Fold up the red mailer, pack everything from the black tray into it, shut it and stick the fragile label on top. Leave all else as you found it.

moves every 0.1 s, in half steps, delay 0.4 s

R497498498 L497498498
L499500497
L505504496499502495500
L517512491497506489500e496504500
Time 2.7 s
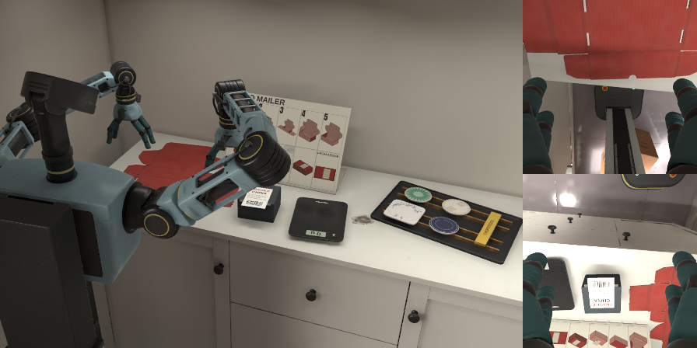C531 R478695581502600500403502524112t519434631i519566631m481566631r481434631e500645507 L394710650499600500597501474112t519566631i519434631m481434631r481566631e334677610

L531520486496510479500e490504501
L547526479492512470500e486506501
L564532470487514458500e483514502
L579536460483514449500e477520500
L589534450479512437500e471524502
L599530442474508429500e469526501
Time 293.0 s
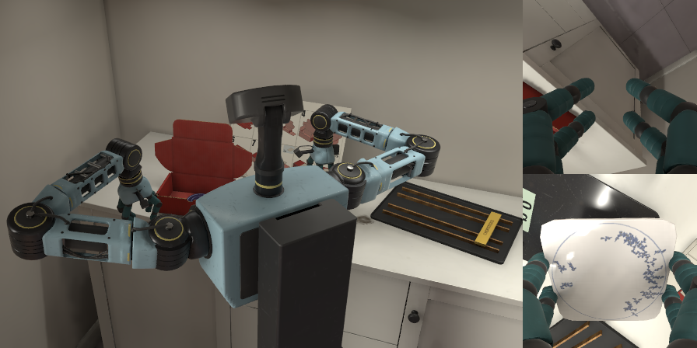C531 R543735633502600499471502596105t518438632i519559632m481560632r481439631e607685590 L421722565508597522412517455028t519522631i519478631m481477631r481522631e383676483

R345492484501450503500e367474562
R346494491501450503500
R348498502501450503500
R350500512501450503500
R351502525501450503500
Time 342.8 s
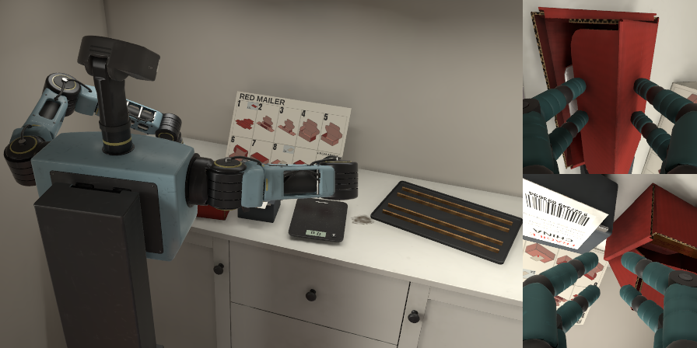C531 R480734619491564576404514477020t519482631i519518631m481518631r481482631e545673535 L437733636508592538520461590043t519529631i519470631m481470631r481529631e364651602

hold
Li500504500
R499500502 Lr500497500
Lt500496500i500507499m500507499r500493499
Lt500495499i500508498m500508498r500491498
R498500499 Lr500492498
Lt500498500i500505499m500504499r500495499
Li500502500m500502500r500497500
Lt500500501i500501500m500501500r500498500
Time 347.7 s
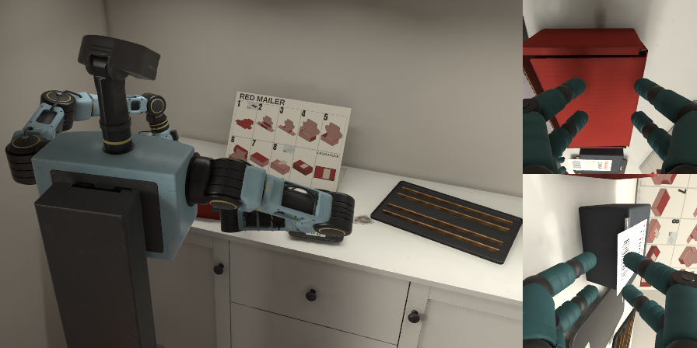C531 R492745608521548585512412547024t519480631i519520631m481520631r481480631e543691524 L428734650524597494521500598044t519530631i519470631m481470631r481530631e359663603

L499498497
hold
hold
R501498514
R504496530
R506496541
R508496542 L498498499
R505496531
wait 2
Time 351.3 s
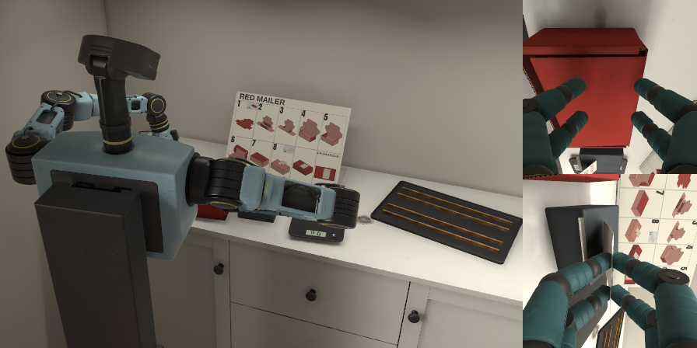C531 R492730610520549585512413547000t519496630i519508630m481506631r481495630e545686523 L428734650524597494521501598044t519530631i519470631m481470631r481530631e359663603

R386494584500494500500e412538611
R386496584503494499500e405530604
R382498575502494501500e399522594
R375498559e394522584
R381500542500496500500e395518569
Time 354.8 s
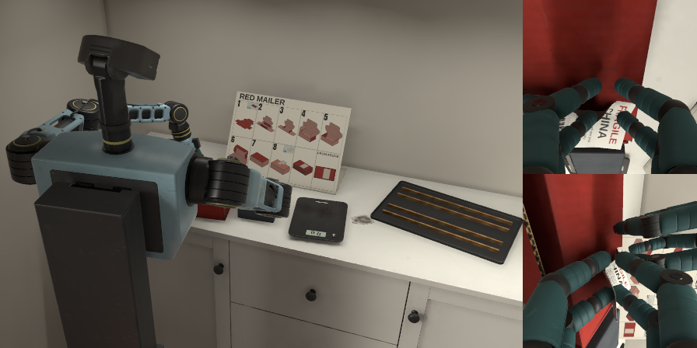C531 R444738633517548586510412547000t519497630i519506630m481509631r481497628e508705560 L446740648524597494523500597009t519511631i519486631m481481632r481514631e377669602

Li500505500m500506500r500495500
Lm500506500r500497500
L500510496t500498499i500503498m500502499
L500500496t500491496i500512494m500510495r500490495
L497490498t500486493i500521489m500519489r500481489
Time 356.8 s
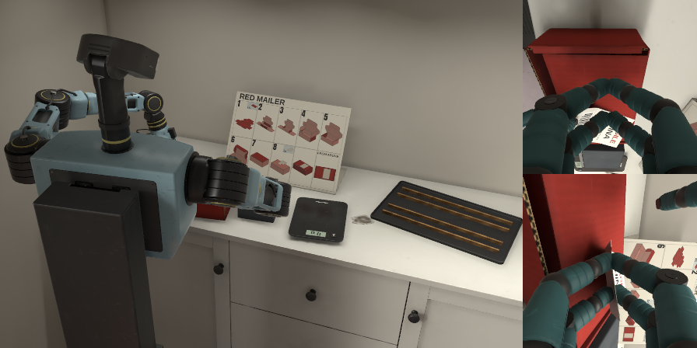C531 R444738633516549586509413548000t519498629i519506629m481508631r481497629e508704560 L426731649525597495521500598000t519504630i519494631m481494630r481504630e356662603

R500470512
R501454522501494503500
R504444525501490505500
R505442524502484508500
R505442519503478511500
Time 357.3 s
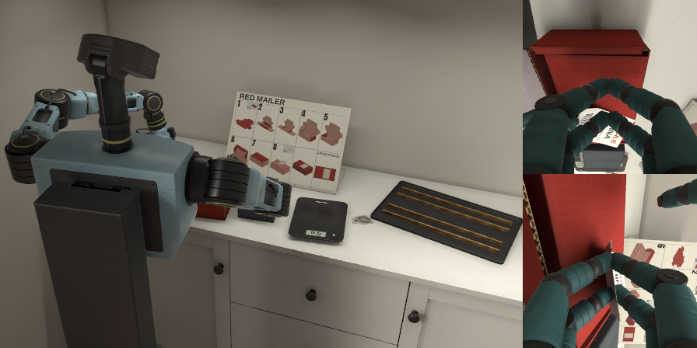C531 R444738633516549586509413548000t519498629i519506629m481508631r481497629e508704560 L426731649524597495521500598000t519504630i519494631m481494630r481504630e356662603

R506456510503470515500
R507468504504464521500e570470476
R507478500506458522500
R508482498505456524500
R507484495503456523500
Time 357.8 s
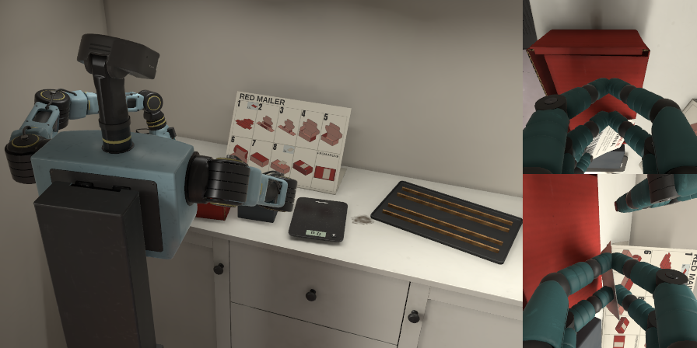C531 R444728638508549587509413548000t519498629i519506629m481508631r481497629e512700561 L426731649524597495521500598000t519504630i519494631m481494630r481504630e356662603

R507484495503458523500
R506486494503464518500
R505488496503472515500
R503494495503482511500
R502496497501490505500
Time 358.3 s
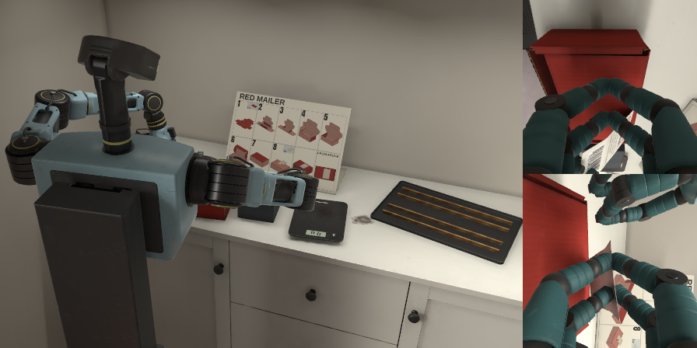C531 R444723639478545586508413548000t519498630i519506629m481508631r481497629e525695555 L426731649524597495521500598000t519504630i519494631m481494630r481504630e355663603

hold
hold
hold
R497514498
R493528496
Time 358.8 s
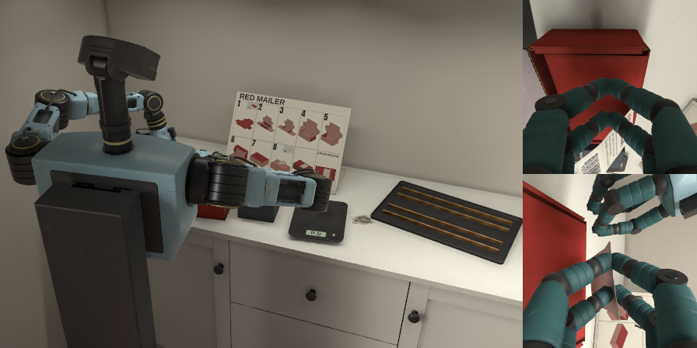C531 R445721638459541581508413548000t519498629i519506629m481508631r481497629e532692549 L426731649524597495521500598000t519504630i519494631m481494630r481504630e355663603

R493542489
R492546482
R493550475e492526486
R493548473
R493544473
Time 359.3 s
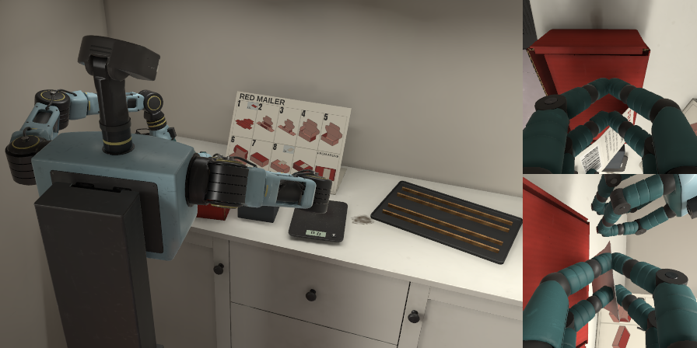C531 R444723638458541581508413548000t519498629i519506629m481508631r481497629e532692549 L426731649524597495521500598000t519504630i519494631m481494630r481504630e356663603

R493540475
R494528483
hold
hold
hold
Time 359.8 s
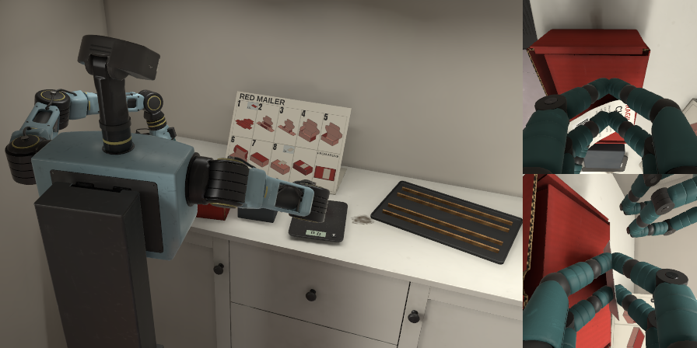C531 R443733633458541581508413548000t519498629i519506629m481508631r481497629e530698546 L426731649524597495521500598000t519504630i519494631m481494630r481504630e356662603

hold
Rt500508496 L519500499
L540504502
L571508504e577508507
L591512507
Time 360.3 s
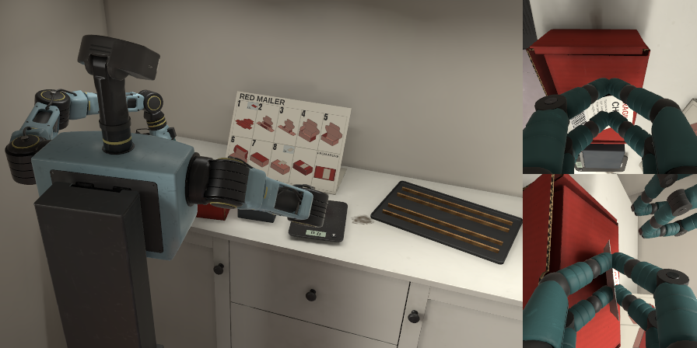C531 R442735632458541581508413548000t519497630i519507630m481508631r481497629e530700544 L426731649524597495521500598000t519504630i519494631m481494630r481504630e356662603

L598516506
L591524502
L566534499
L540542495
L516544496
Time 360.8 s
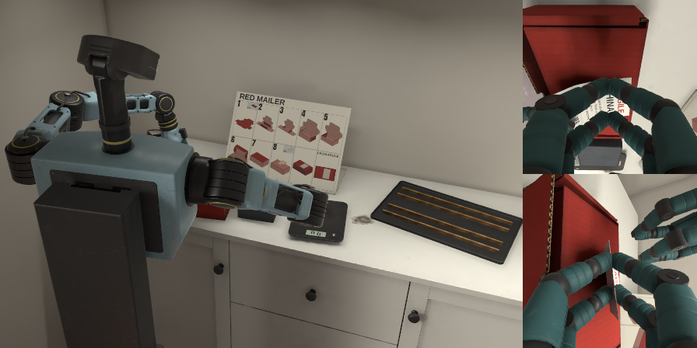C531 R442735632458541581508413548000t519497630i519507630m481508631r481497629e530700544 L437733650524597494521501598000t519504630i519494631m481494630r481504630e365664603

L506538494
L500534496
L500528496
L500520496
hold
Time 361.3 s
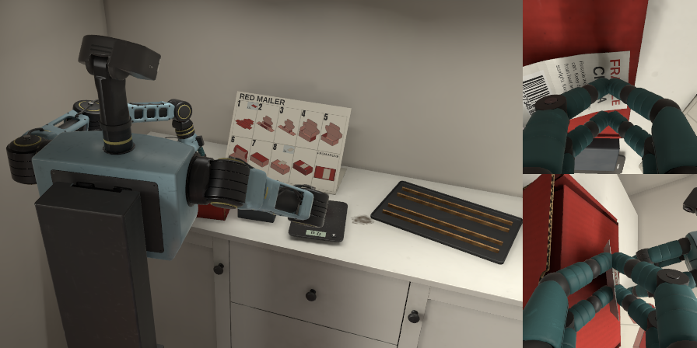C531 R443735632458541581508413548000t519497630i519507630m481508631r481497629e530700544 L448740650524597494521501598000t519504630i519494631m481494630r481504630e380669602

hold
hold
Rt500506497i500489495m500485493r500510495
Rt500499499i500496498m500494496r500502498
Rt500491500i500504500m500504499r500492501
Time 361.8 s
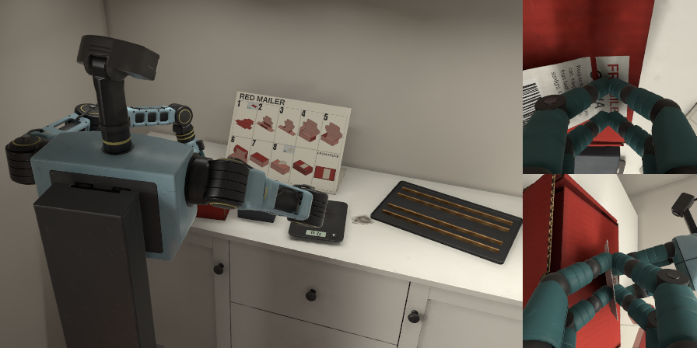C531 R442735632458541581508413548000t519497630i519507630m481508631r481496629e529700545 L448742650524597495521500598000t519504630i519494631m481494630r481504630e381671601

Rt500490501i500508501m500507500r500489502
Rt500492501m500509500r500489502
R500500500i500505501m500505501r500491502
Rr500493501
hold
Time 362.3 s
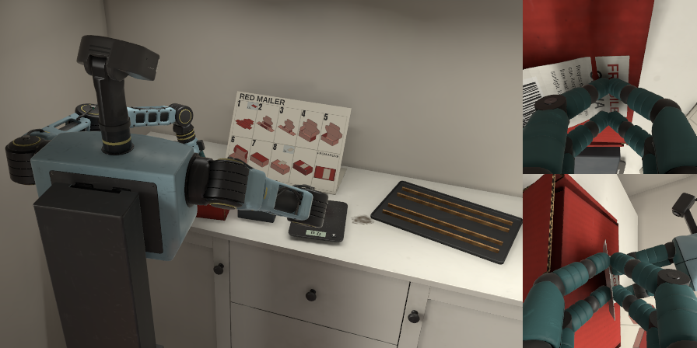C531 R442735632458541581508413548002t519491630i519509630m481509630r481493629e529700545 L448742650523597495521500598000t519504630i519494631m481494630r481504630e382672601

R499498497
R499496490r500499500
R498494483r500501500
R499496474
R497496473r500503499
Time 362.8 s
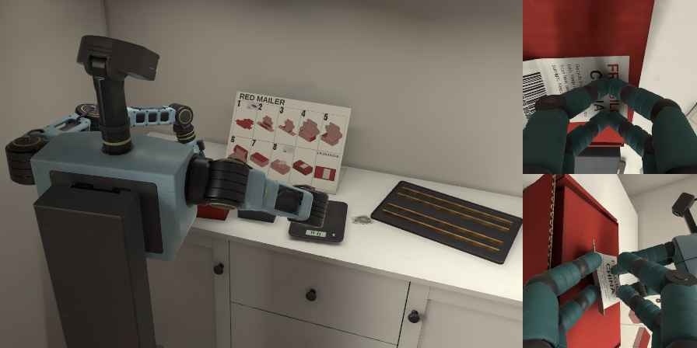C531 R442735631458541581508413548014t519485631i519515631m481515631r481481631e530700544 L448742650523597495521500598000t519504630i519494631m481494630r481504630e382672601

Rr500505498
hold
hold
hold
Rr500501500
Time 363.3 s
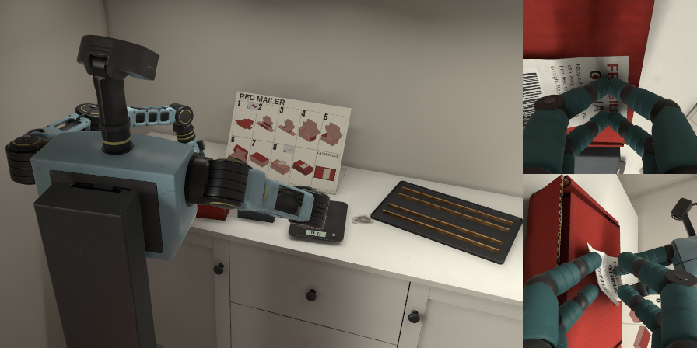C531 R442735628458541581508413548014t519485631i519515631m481515631r481481632e530700543 L448742650523597495521500598000t519504630i519494631m481494630r481504630e382671601

hold
R499502502
R498502503
hold
hold
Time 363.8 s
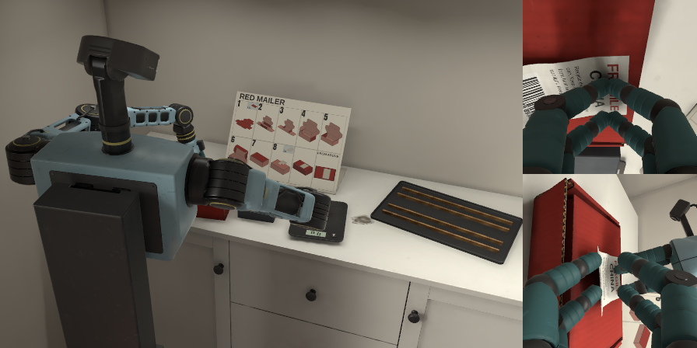C531 R442734627458541581508413548014t519485631i519515631m481515631r481484631e531700542 L448742650523597495521500598000t519504630i519494630m481494630r481504630e382672601

hold
R496500486
R495498472
R495496460
R494496459e509500484
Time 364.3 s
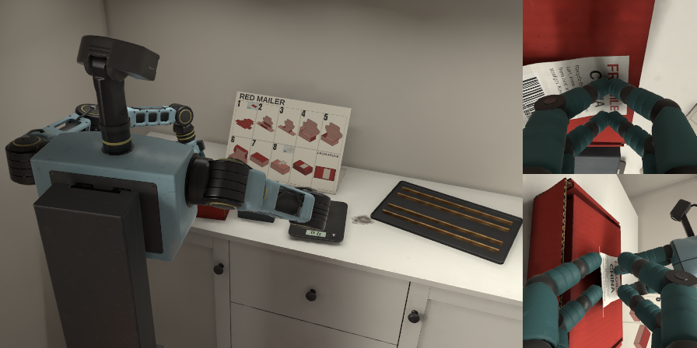C531 R442735627458541581508413548014t519485631i519515631m481515631r481485631e531701542 L448742650523597495521500598000t519504630i519494630m481494630r481504630e382672601

R494496471
R496500484
hold
hold
hold
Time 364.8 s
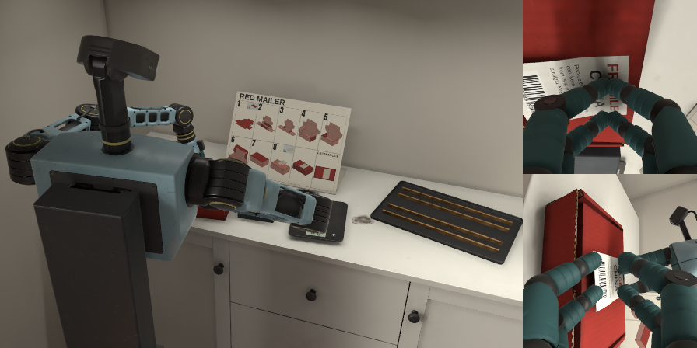C531 R441734622458541581508412548014t519485631i519515631m481515631r481485631e532701540 L448742650523597495521500598000t519504630i519494630m481494630r481504630e382672601

R520490493 L498500496
R544480484 L499486495
R577466471 L498478480e476474509
R598458462 L500472461e463466511
R615456458 L498474439t500485492e450468510
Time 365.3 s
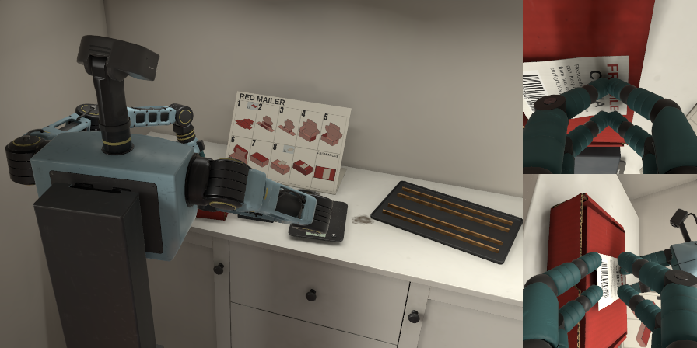C531 R441734620458541581508413548014t519485631i519515631m481515631r481485631e532701539 L448742650523597495521500598000t519504630i519494630m481494630r481504630e382672601

R622460462 L498482427e449476508
R627464468 L499492426e456484504
R627466472 L500500433e468486503
R611468476 L499512446
R587474481 L498522464
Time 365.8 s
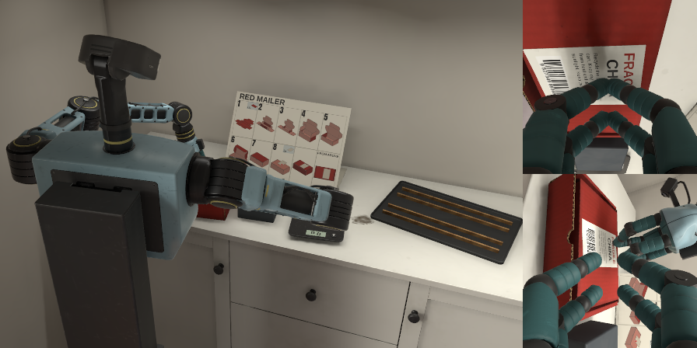C531 R458727615458541581508413548014t519485631i519515631m481515631r481485631e542691528 L449739644524597495521500598000t519504630i519494631m481494630r481504630e376667602

R554482487 L497530477
R527490493 L497534485
L497526489
hold
hold
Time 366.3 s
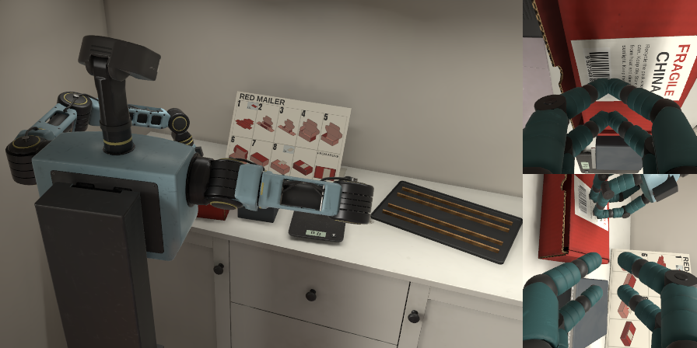C531 R480721609458541581508413548014t519485631i519515631m481515631r481485631e549672510 L449740633524597495521500598000t519504630i519494631m481494630r481504630e369664603

hold
Rt500488500i500512500m500512499r500488500 L498490496t500489494i500519489m500517490r500483489
Rt500476500i500524500m500524499r500476500 L495468497t500508501i500497499m500497499r500504499
Rt500475500i500526500m500526500r500474500 L478438501t500529502i500472502m500472502r500527502
Rm500518500r500482500 L458418505t500533502i500469502m500464501r500534502e454454499
L428420509t500525500i500468500r500533500
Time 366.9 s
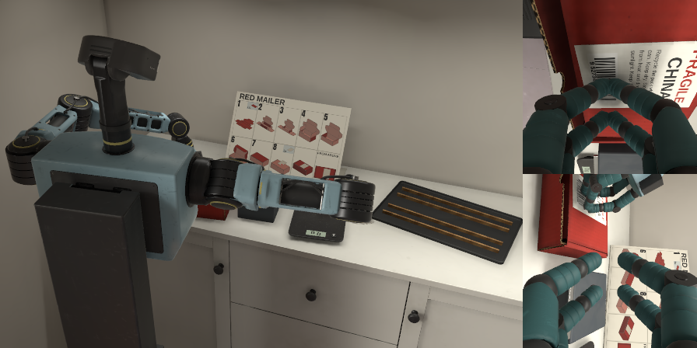C531 R482720609458541581508413548014t519485631i519515631m481515631r481485631e549670507 L449743632524597495521500598000t519504630i519494631m481494630r481504630e369666603

L407434513t500515499r500520499
Rt500499500 L390448517t500507499
L387456520t500504499
L400464516i500499500e423484481
L421472509e445484484
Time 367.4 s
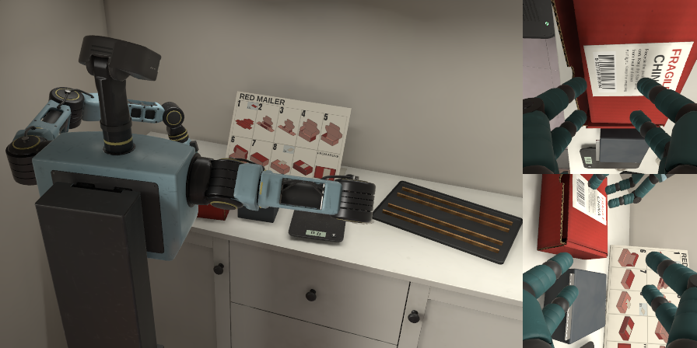C531 R483721609458541581508413548067t519458631i519542631m481542631r481458631e549670507 L444733633524597495520500598053t519536632i519467632m481464632r481533632e363660603

L449482505
hold
hold
hold
hold
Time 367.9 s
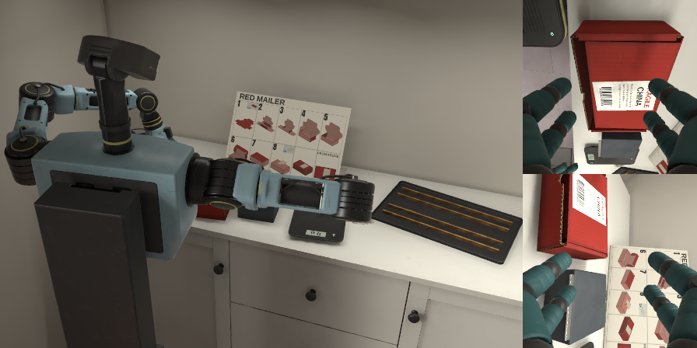C531 R482720609458541581508413548069t519457631i519543631m481543631r481457631e549669507 L424724636525597495521500598070t519543631i519457631m481457631r481543631e346656600

hold
hold
hold
L499500497
R499498495
